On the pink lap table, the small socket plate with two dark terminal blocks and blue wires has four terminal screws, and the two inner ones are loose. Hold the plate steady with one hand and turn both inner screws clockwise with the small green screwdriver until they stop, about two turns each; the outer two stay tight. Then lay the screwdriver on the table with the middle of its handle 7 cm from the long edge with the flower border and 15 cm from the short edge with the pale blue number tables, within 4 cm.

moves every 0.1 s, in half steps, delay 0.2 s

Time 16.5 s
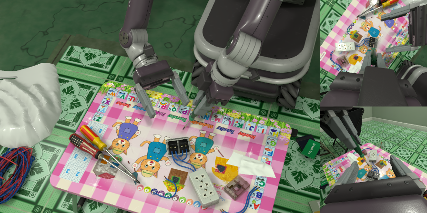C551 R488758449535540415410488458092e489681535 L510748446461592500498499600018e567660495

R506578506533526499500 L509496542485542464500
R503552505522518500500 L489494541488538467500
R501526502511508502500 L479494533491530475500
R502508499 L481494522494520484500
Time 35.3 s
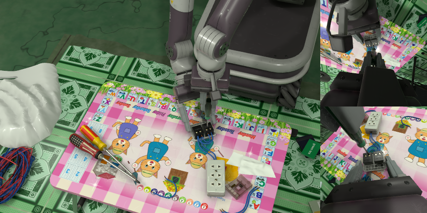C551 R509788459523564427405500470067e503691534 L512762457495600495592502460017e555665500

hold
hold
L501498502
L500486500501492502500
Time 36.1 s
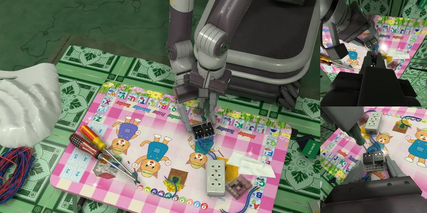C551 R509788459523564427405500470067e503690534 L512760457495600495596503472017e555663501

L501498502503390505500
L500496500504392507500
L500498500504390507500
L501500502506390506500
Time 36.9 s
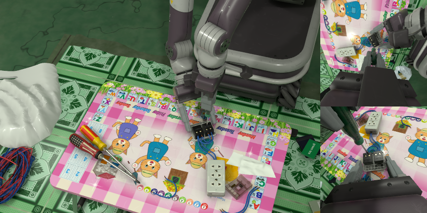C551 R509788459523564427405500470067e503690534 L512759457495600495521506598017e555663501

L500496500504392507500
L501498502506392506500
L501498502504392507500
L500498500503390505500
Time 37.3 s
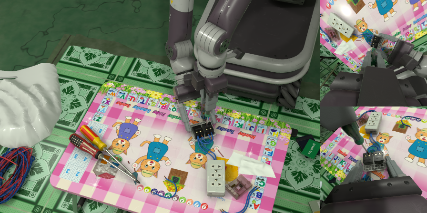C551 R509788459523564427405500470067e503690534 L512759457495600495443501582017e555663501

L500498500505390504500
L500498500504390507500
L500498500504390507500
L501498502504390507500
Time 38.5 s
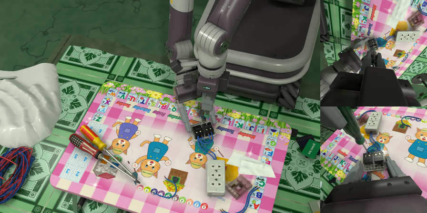C551 R509788459523564427405500470067e503690534 L512760457495600495494495400017e555663501

L503498501503434505500
L501498502501472502500
hold
hold
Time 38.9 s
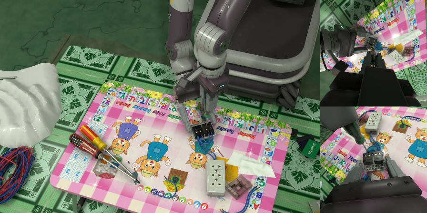C551 R509788459523564427405500470067e503690534 L512759457495600495552498414017e555663501

hold
L501504502
L503512501
L503518501
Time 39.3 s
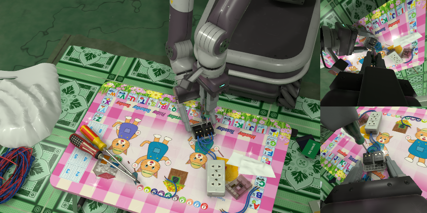C551 R509788459523564427405500470067e503690534 L512760457495600495553498415017e555663501

L501516502500506500500
L502512503499540498500
L502512503498578497500
L502512503497596495500
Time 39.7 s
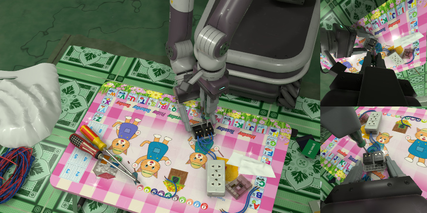C551 R509788459523564427405500470067e503691534 L512762457496600495542497409017e554665500

L502512503497598495500
L502512503497598495500
L501512502497600495500
L501512502497600495500
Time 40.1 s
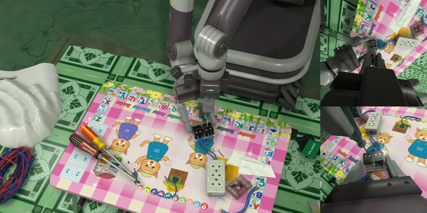C551 R509788459523564427405500470067e503691534 L512762457495600494473493404017e554665501

L502512503497600495500
L504512502497600495500
L504512502496602493500
L502512503496602493500
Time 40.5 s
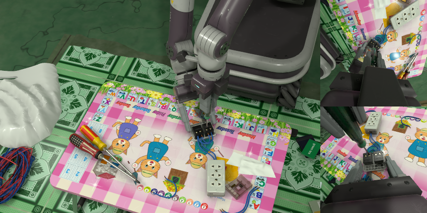C551 R509788459523564427404500471067e503691534 L512762457495600495416493446018e555665500

L502512503496596493500
L502510503498562497500
hold
L502508503500506500500
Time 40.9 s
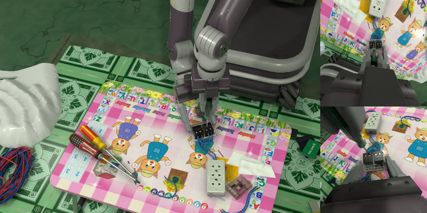C551 R509788459523564427404500471067e503691534 L512762457495600495400495504020e554665500

hold
L501506502
L501496502
L500484500
L491480497
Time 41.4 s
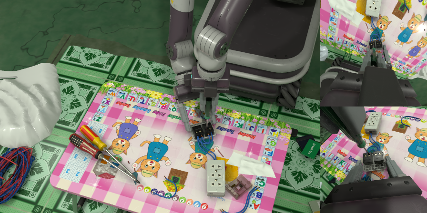C551 R509788459523564427405500470067e503691534 L512762457495600495400495506019e554665500

L484488494
L482496495
L482498495
L489498498
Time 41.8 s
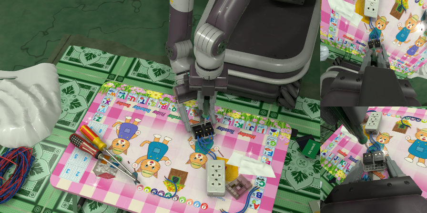C551 R509788459523564427405500470067e503690534 L509760456495600495400495507019e553666500

L494498499
hold
hold
hold
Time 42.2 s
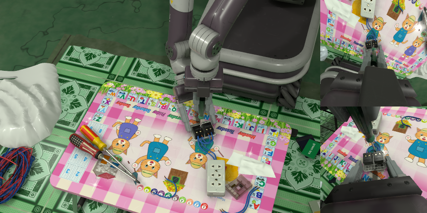C551 R509788459523564427405500470067e503690534 L507760456495600495400495507019e553667500

L502504503
L502512503
L502516503
L501512502499508498500
L501506502498544497500
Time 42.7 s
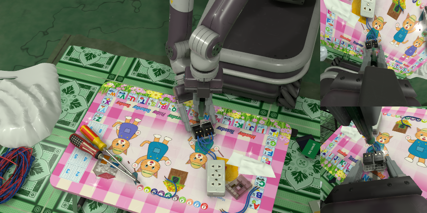C551 R509788459523564427405500470067e503690534 L508762456495600495400495507019e552668500

L501506502497584495500
L501506502497604495500
L501506502495606496500
L501506502495606496500
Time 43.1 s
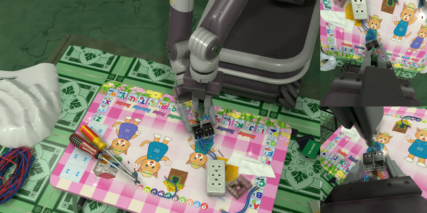C551 R509788459523564427405500470067e503691534 L508762456496600495412499547019e552669500

L499506503497608495500
L499506503497606495500
L502506503497608495500
L502506503497606495500
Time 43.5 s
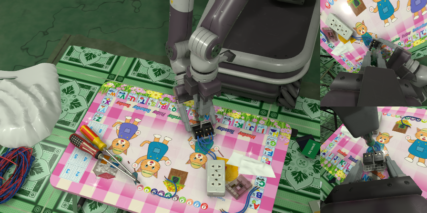C551 R509788459523564427405500470067e503691534 L508762456496600495472504596019e552669500

L502506503497608495500
L502506503497608495500
L502506503497608495500
L502506503497608495500
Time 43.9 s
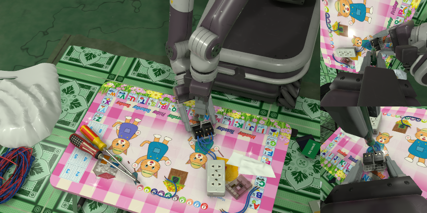C551 R509788459523564427405500470067e503691534 L508762456495600494549507587019e552668500

L502506503497606495500
L502506503498606494500
L502506503498608494500
L502506503497608495500
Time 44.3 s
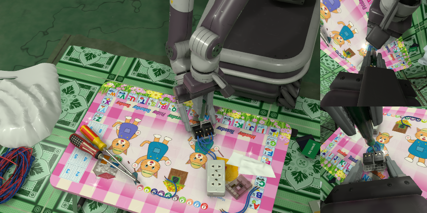C551 R509788459523564427405500470067e503691534 L508762456495600494596506526019e552668500

L504506502497600495500
L501506502498562497500
hold
L501506502500504500500
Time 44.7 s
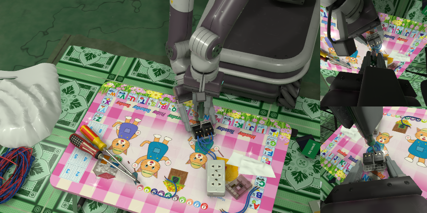C551 R509788459523564427405500470067e503691534 L508762456495600495589502454019e552668500

hold
L501504502
L501496502
L501486502501494502500
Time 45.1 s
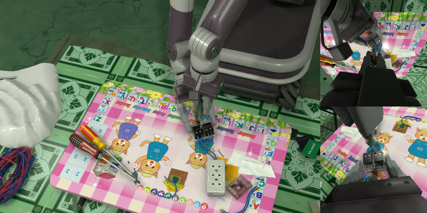C551 R509788459523564427405500470067e503691534 L508762456495600495587501450019e552668500

L500482500502456503500
L500486500503414505500
L501494502505394504500
L501498502505390504500
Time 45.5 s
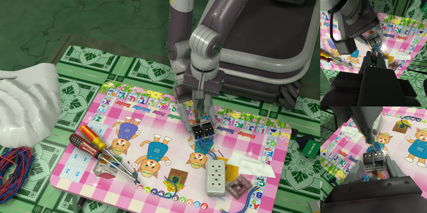C551 R509788459523564427405500470067e503690534 L508760456495600495598504481019e553667500

L501498502503390505500
L501498502504392507500
L500498500504390507500
L500498500506390506500
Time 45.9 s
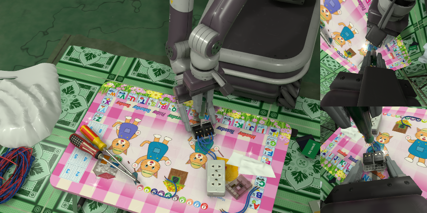C551 R509788459523564427405500470067e503690534 L508760456495600495581507559019e553666501

L500498500506390506500
L501498502503390505500
L501498502503392505500
L500498500504392507500
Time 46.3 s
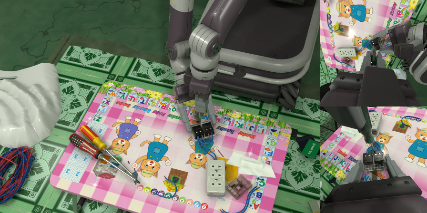C551 R509788459523564427405500470067e503690534 L508760456495600495511506599019e553667501

L500498500506392506500
L500498500506390506500
L500498500504390507500
L501498502503390505500
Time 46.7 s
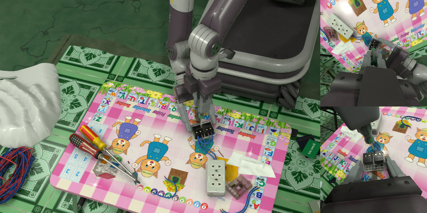C551 R509788459523564427405500470067e503690534 L507760456495600495435501576019e552667500

L501498502503390505500
L500498500504390507500
L500498500504390507500
L503498501504392507500
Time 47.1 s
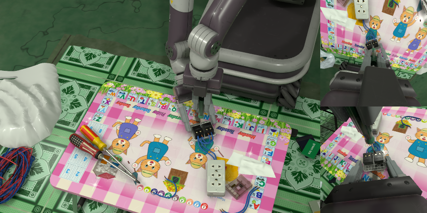C551 R509788459523564427405500470067e503690534 L507760456495600495400496503019e552667501

L503498501504392507500
L500498500504392507500
L500498500503390505500
L501498502503390505500
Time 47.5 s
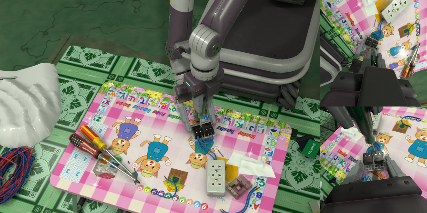C551 R509788459523564427405500470067e503690534 L507760456495600495437493423019e553667500

L501498502504390507500
L503498501504390507500
L503498501504390507500
L501498502503398505500
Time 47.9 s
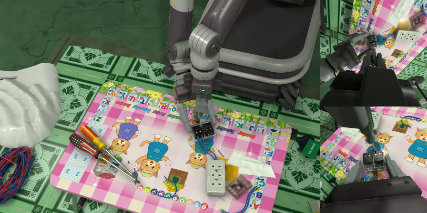C551 R509788459523564427405500470067e503690534 L508760456495600495504495400019e553667500

L500498500502434503500
L500498500501472502500
hold
hold
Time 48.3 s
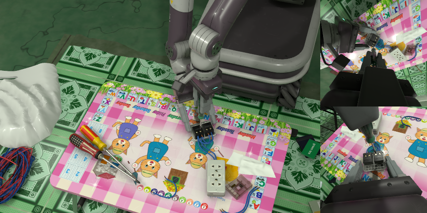C551 R509788459523564427405500470067e503690534 L508760456495600495553498415019e553667500

L501504502
L503510501
L503512501
L500510500500508500500
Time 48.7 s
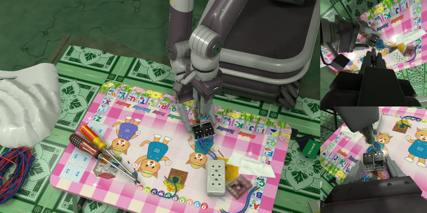C551 R509788459523564427405500470067e503690534 L508761456495600495553498415019e553668500

L500506500499546498500
L500506500495586496500
L501506502495606496500
L501506502495612496500
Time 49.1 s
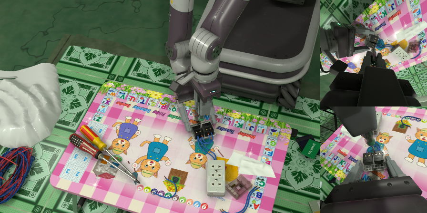C551 R509788459523564427405500470067e503691534 L508762456496600495523496403019e552669500

L501506502497612495500
L499506503497612495500
L499506503497610495500
L499506503497610495500
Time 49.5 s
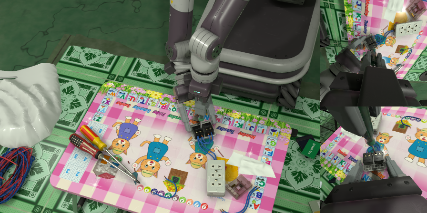C551 R509788459523564427405500470067e503691534 L508762456496600495444493418019e552669500

L501506504497612495500
L501506504497612495500
L501506504497612495500
L501506504497612495500
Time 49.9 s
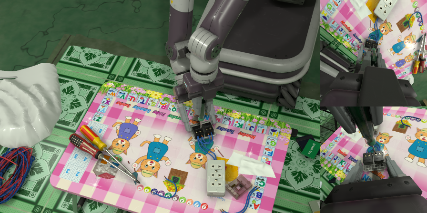C551 R509788459523564427405500470067e503691534 L507762456496600494401495486019e552669500

L501506504497612495500
L501506504497612495500
L503506505497612495500
L503506505497610495500
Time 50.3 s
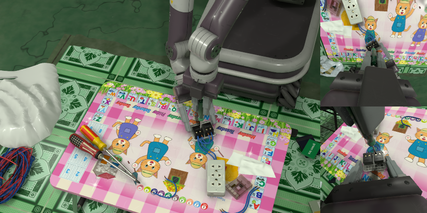C551 R509788459523564427405500470067e503691534 L507762456495600494423500563019e552669500

L502506503497610492500
L502506503497610492500
L503506505496610493500
L503506505497610495500
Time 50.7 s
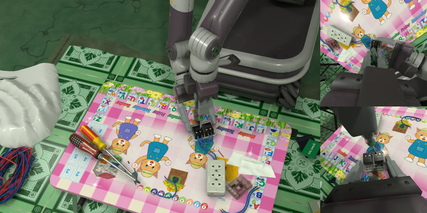C551 R509788459523564427405500470067e503691534 L507762456495600495494505600019e552669500

L504506502496612493500
L504508502496612493500
L504508502496612493500
L504510502496612493500
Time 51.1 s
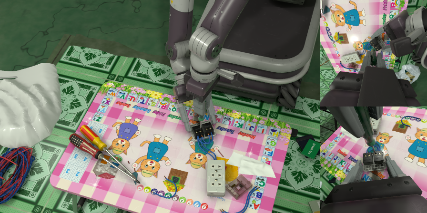C551 R509788459523564427405500470067e503691534 L508762456495600495569507572019e552668500

L504510502496610493500
L504510502496612493500
L504512502496612493500
L504512502497604495500
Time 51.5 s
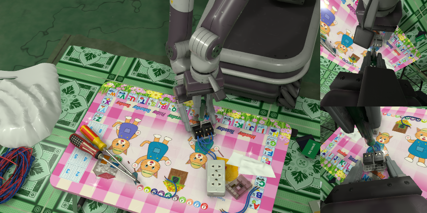C551 R509788459523564427405500470067e503691534 L508762456495600495600505498019e552668500

L504512502498564497500
L502512503499524498500
hold
hold
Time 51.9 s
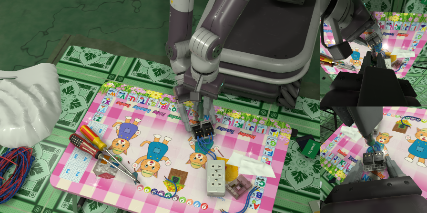C551 R509788459523564427405500470067e503691534 L508762456495600495587502450019e552669500

L504498502
L503486501501492502500
L500482500502452503500
L499486503505410504500
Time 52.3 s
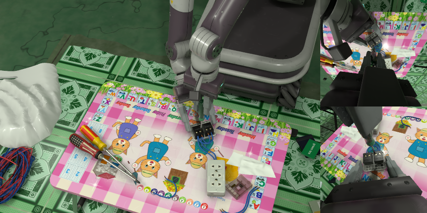C551 R509788459523564427405500470067e503690534 L508761456495600495590502456019e553667500

L499494503505388504500
L501496502503384505500
L501498502504384507500
L501498502504384507500
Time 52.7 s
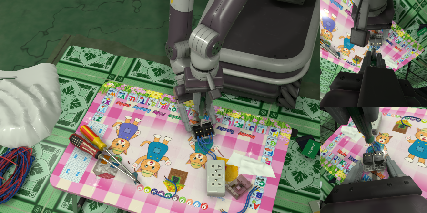C551 R509788459523564427405500470067e503690534 L508760456495600495596506526019e553666501

L500498500506386506500
L498498501506384506500
L500498500504384507500
L500498500504386507500
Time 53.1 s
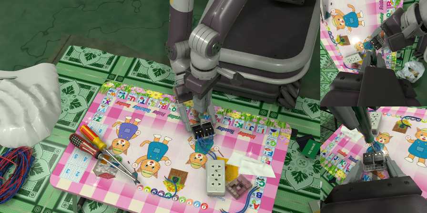C551 R509788459523564427405500470067e503690534 L508760456495600495541506591019e552667500

L500498500506386506500
L501498502506382506500
L500498500504384507500
L500498500504384507500
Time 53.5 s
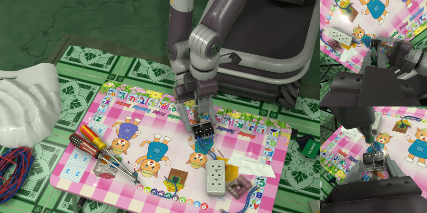C551 R509788459523564427405500470067e503690534 L507760456495600495457502590019e552667500

L500498500504384507500
L500496500504384507500
L500498500506384506500
L502498499506384506500
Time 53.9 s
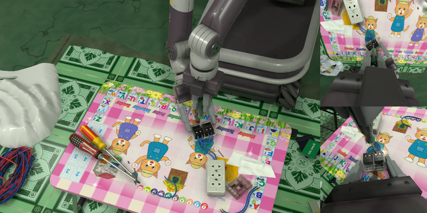C551 R509788459523564427405500470067e503690534 L507760456495600495403497525019e552667500

L503498501504384507500
L503498501503392505500
L500498500502430503500
L500498500501470502500
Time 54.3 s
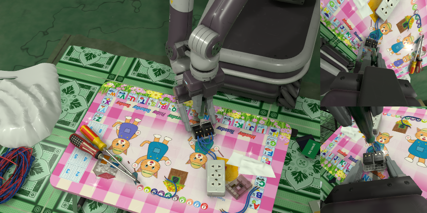C551 R509788459523564427405500470067e503690534 L508760456495600495418494444019e553667500

hold
hold
L500504500
L500512500
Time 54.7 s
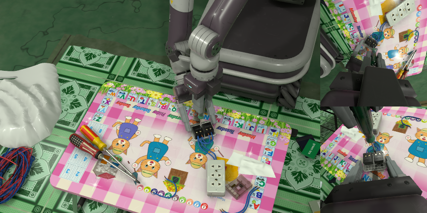C551 R509788459523564427405500470067e503690534 L508760456495600495426493433019e552667500

L500518500
L501518502498506501500
L502512503497544499500
L502512503495584496500
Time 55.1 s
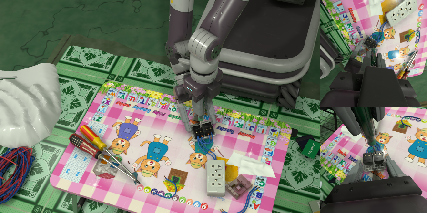C551 R509788459523564427405500470067e503691534 L507762456495600495425493435019e552669500

L501512502497604495500
L501512502496606493500
L501512502496606493500
L502512503497608495500
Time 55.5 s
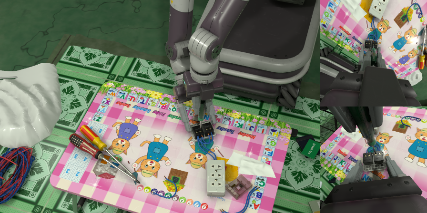C551 R509788459523564427405500470067e503691534 L507762456495600495400495498019e552669500

L502512503497608495500
L502512503495608496500
L502512503494608494500
L503512505496606493500
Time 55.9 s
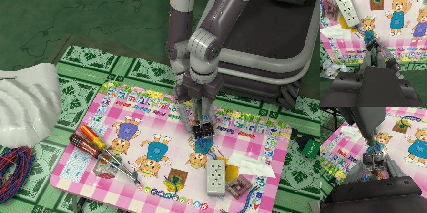C551 R509788459523564427405500470067e503691534 L507762456495600495429500571019e552669500

L503512505496606493500
L503512505497608495500
L504512502497608495500
L504512502496608493500
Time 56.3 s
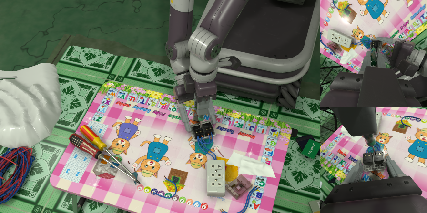C551 R509788459523564427405500470067e503691534 L507762456495600495501505600019e552669500

L504512502494608494500
L505512504494608494500
L504512502496608493500
L504512502496608493500
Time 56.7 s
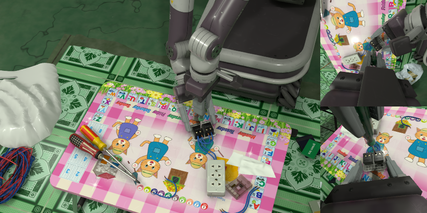C551 R509788459523564427404500470067e503691534 L507762456495600495572507569019e552669500

L504512502494610494500
L504510502494610494500
L504510502496610493500
L503508501496602493500
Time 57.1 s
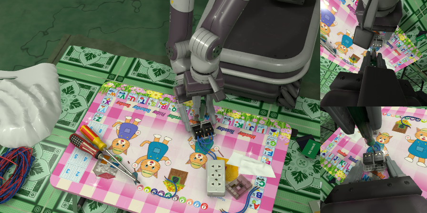C551 R509788459523564427404500470067e503691534 L508763456495600495600505497020e552669500

L501506502498564497500
hold
L501504502500506500500
hold
